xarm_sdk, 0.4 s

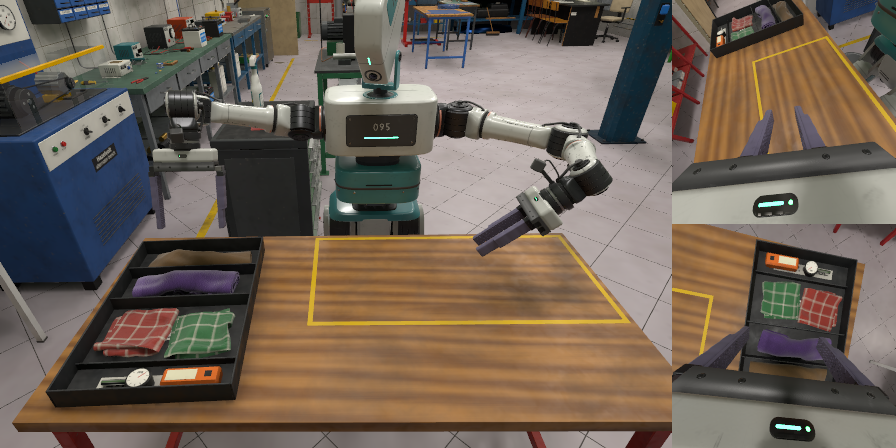R 505 -458 1045, 35 -1 -94, 4 -100 3, 126. L 510 208 979, -4 -75 -66, -99 13 -9, 40. Base. Camera 1299 -106 1535, -85 -2 -53, -1 100 -2
right.set_servo_cartesian([504.8, -457.7, 1044.6, 178.3, -20.2, 3.1])
right.set_gripper_position(840)
left.set_servo_cartesian([510.3, 207.9, 978.8, -172.3, -47.9, -103.2])
left.set_gripper_position(267)
base.move(0.0, 0.0, 0.0)

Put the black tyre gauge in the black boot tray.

right.set_servo_cartesian([472.7, -442.9, 1059.2, 179.7, -13.0, 2.2])
right.set_gripper_position(839)
left.set_servo_cartesian([510.4, 207.6, 979.2, -172.3, -47.8, -103.2])
